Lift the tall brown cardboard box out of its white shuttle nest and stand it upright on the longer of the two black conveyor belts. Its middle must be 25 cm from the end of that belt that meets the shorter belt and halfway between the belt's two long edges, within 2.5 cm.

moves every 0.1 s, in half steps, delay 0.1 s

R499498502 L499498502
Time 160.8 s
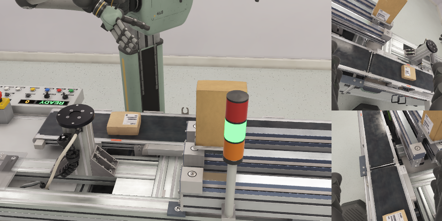C533 R471644583581555479472504404126t500425645i523574647m500574647r477574647e357628648 L570623642475549416410457502126t500576645i523426647m500426647r477426647e619632752

R506498494
R516500484500502500500
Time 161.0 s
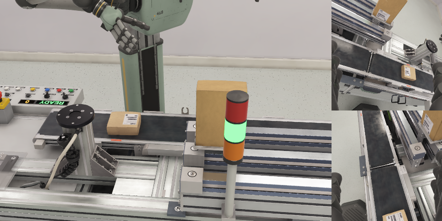C533 R472644583581555479472504404126t500425645i523574647m500574647r477574647e357628647 L570623642475549416410457502126t500576645i523426647m500426647r477426647e619632752

R532502468499504502500t500501500i500499500m500499500r500499500
R547502451t500506502i500497501m500497501r500497501
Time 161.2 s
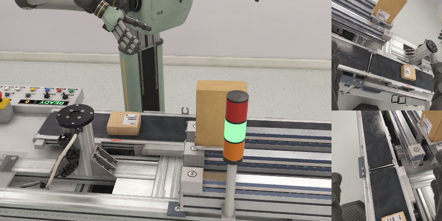C533 R474644580581555478471504404126t500425645i523574647m500574647r477574647e358627645 L570623642475549416410457502126t500576645i523426647m500426647r477426647e619632752

R559500437499502502500t500501500i500499500m500499500r500499500
R565500426498504503500t500502500i500499500m500499500r500499500
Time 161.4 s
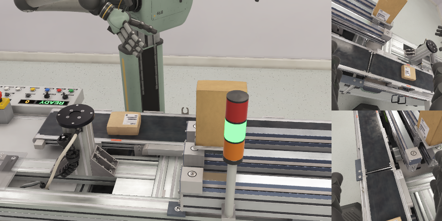C533 R481645572580556478471504404126t500428646i523572647m500572647r477572647e363627630 L570623642475549416410457502126t500576645i523426647m500426647r477426647e619631752

R565496422497504505500t500509503i500495502m500495502r500495502
R565494422497500505500t500500499i500499499m500499499r500499499
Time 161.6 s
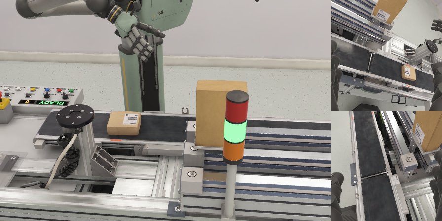C533 R489645563579557476470503405124t500429646i523571647m500571647r477571647e371631615 L570623642475549416410457502126t500576645i523426647m500426647r477426647e619631752

R549494443500500504500t500502499i500497499m500497499r500497499
R525496473t500500498i500498499m500498499r500498499e549526450
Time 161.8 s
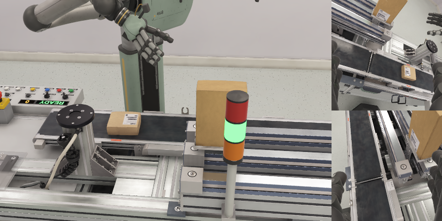C533 R495645556578558477470503405120t500431646i523569647m500569647r477569647e381639603 L570623642475549416410457502126t500576645i523426647m500426647r477426647e619631752

R509494492t500502499i500497500m500497500r500497500e515498486 Le499500502
R504494498497500501500t500506502i500497501m500497501r500497501e508494493
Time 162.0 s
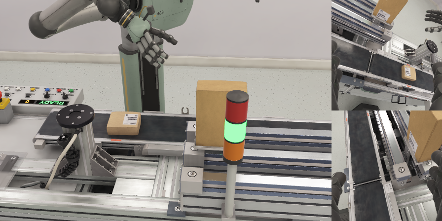C533 R496644554578559477470503405118t500431646i523568647m500568647r477568647e382639601 L570623641475549416410457502126t500576645i523426647m500426647r477426647e619631752

R506494497t500499500i500499500m500499500r500499500e511494493
R512498491t500502500i500499500m500499500r500499500e510486490 Le499500497
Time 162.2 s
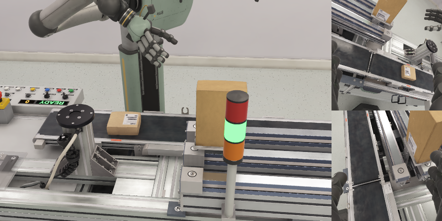C533 R497644554578559477470502405114t500434646i523566647m500566647r477566647e383638600 L570622643475549416410457502126t500576645i523426647m500426647r477426647e619631753

R512498491502498501500t500510502i500495501m500495501r500495501e509484496
R508498491t500500499i500501500m500501500r500501500e504480500
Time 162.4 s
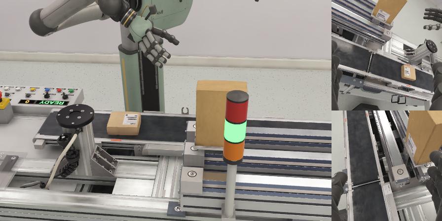C533 R498644552577559478471502404112t500435646i523565647m500565647r477565647e384636600 L570623642475549416410457502126t500576645i523426647m500426647r477426647e619631752

R505496491t500506501i500497501m500497501r500497501e503478502
R507496495t500495498i500502499m500502499r500502499e504480500
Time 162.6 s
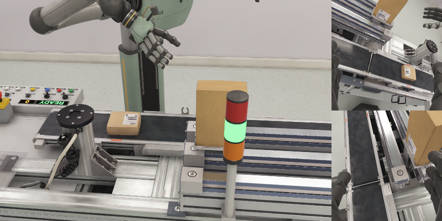C533 R499644551577559478471502404109t500437647i523564648m500564648r477564648e384635600 L570623642475549416410457502126t500576645i523426647m500426647r477426647e619631752

R507498495499500502500e506482497
R505498491e505480499
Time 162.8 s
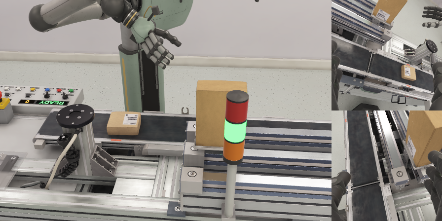C533 R500644550577559478471502404110t500436646i523564648m500564648r477564648e385632600 L570623642475549416410457502126t500576645i523426647m500426647r477426647e619631752

R505498491t500497499e504478500
R508496493e508480498
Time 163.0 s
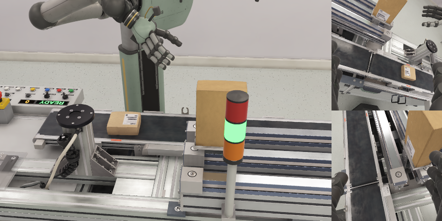C533 R501643549577560478471502404114t500433645i523565647m500565647r477565647e385629600 L570623642475549416410457502126t500576645i523426647m500426647r477426647e619631752

R508498493e508480498
R508498491t500501500i500499500m500499500r500499500e508480498
